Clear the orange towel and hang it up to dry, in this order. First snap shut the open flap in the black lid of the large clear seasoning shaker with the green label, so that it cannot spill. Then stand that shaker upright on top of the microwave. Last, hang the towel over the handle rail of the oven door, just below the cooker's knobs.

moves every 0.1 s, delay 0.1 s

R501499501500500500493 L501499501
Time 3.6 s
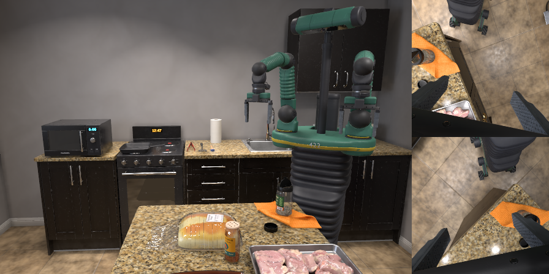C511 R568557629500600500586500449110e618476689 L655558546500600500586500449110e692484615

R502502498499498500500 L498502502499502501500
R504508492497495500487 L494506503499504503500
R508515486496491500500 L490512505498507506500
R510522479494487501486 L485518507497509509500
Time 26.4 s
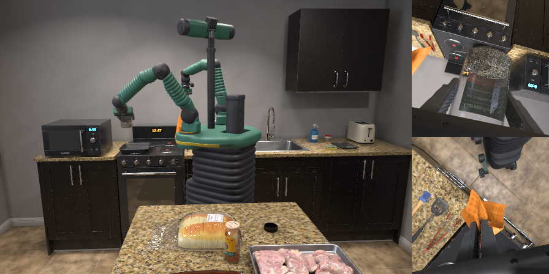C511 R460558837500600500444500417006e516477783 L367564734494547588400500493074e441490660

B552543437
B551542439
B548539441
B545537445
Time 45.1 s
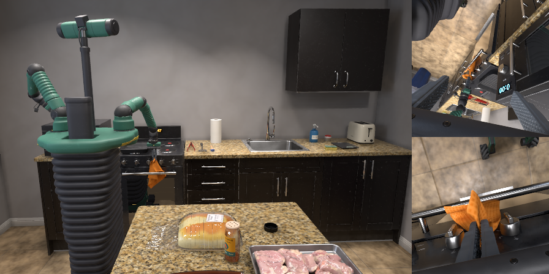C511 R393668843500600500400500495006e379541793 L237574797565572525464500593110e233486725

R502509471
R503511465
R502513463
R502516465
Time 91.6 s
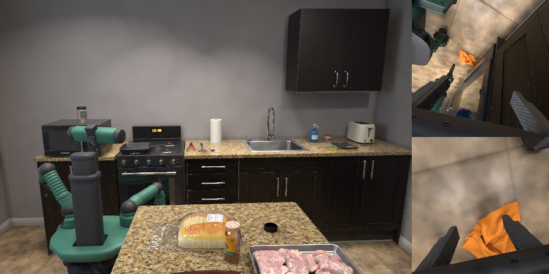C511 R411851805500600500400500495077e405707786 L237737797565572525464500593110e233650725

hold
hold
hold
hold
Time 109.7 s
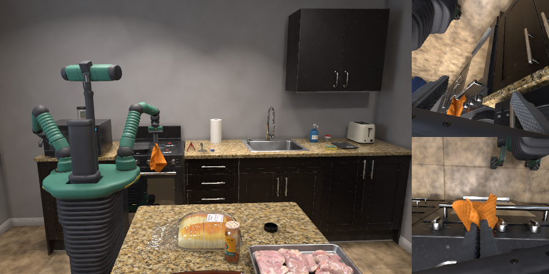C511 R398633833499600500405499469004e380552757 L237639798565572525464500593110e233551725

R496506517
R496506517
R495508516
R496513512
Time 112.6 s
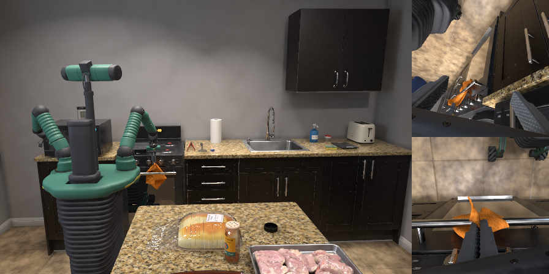C511 R394672827498600506403500475004e381557763 L237639797565572525464500593110e233551725

R502519479505504501500
R502521482505504501500
R501523486506504501500
R501526490506505501500
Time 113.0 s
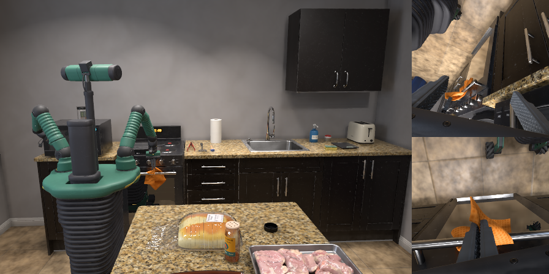C511 R395681819498599513402500481004e383555760 L237639797565572525464500593110e233551725

R501527494507505501500
R501527497507505501500
R500526500507505502500
R500524504508504502500
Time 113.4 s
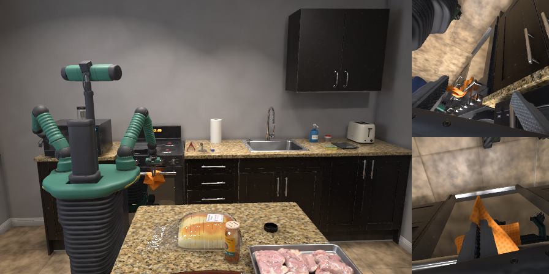C511 R395694817497597522401500488004e388558763 L237639797565572525464500593110e233551725

R500522508508504501500
R499521510508504501500
R499518512508503501500
R499515512508502500500
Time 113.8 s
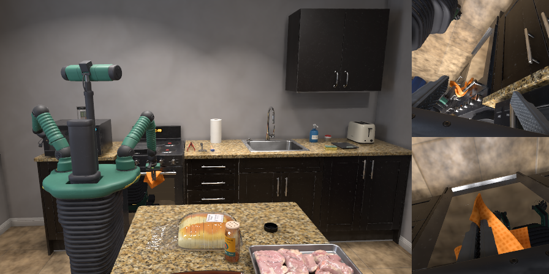C511 R394704821497594533400499493004e397566768 L237639797565572525464500593110e233551725

R500512512507501500500
R500510511507501501500
R500505508
R500500503502500500500
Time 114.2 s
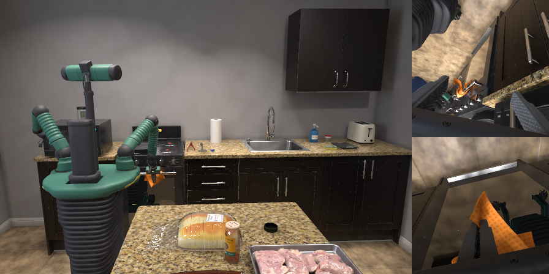C511 R394709826497591542400499495004e404574771 L237639798565572525464500593110e233551725

hold
hold
hold
hold
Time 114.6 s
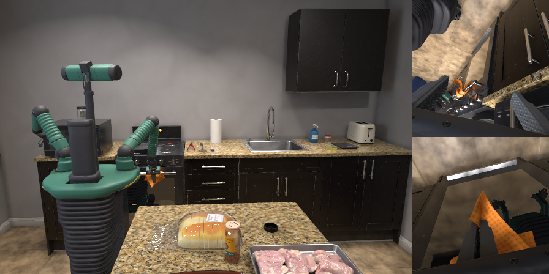C511 R394709826497590543400500494004e405574771 L237639797565572525464500593110e233551725

hold
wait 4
R501502499
R501504499
R500504499
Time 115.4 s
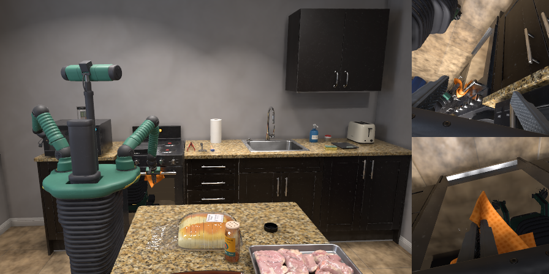C511 R394710826497590543400500494004e405575771 L237639797565572525464500593110e233551725

R500503499
R500502499
hold
hold
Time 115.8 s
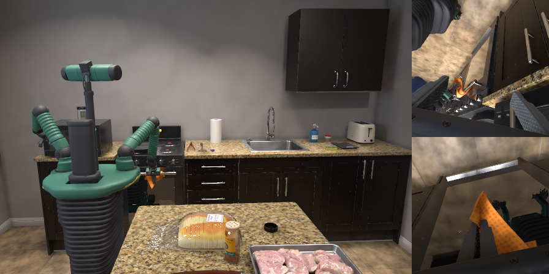C511 R394712826497590543400500494004e406576772 L237639797565572525464500593110e233551725

hold
hold
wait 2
R500501499
R500503499500500500515
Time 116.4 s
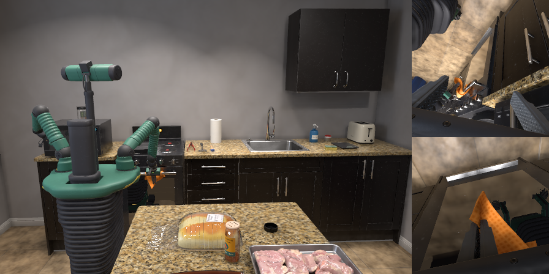C511 R394712826497590543400500494004e406576772 L237639797565572525464500593110e233551725

R501502500500500500509
hold
hold
R500498499500501500518
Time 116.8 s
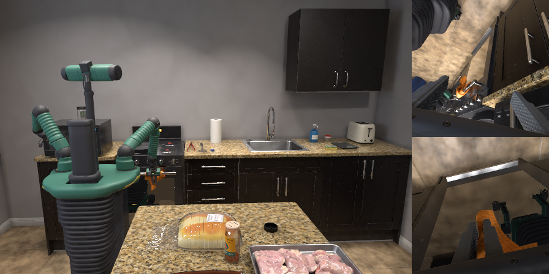C511 R394713826497591542400500494013e406578773 L237639798565572525464500593110e233551725

hold
hold
hold
R500499499500500500529
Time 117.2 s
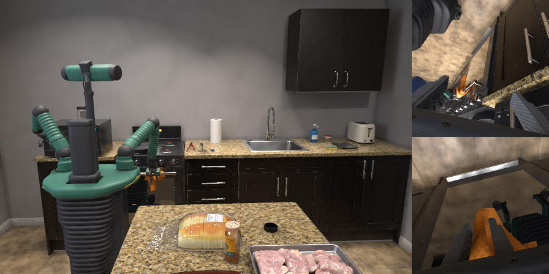C511 R394713826498591542400500495031e406577773 L237639797565572525464500593110e233551725

hold
hold
hold
hold
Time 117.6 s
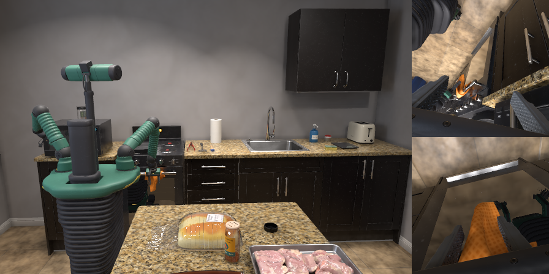C511 R394713826498591542400500495060e405577773 L237639797565572525464500593110e233551725

hold
hold
hold
hold
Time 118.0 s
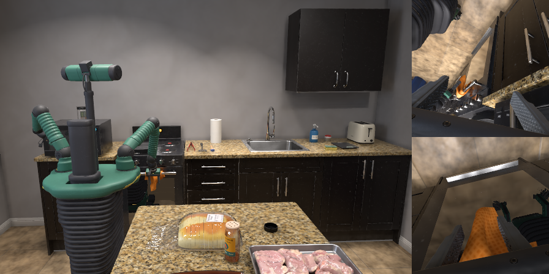C511 R394713826498591542400500495060e405577773 L237639797565572525464500593110e233551725

hold
hold
hold
hold
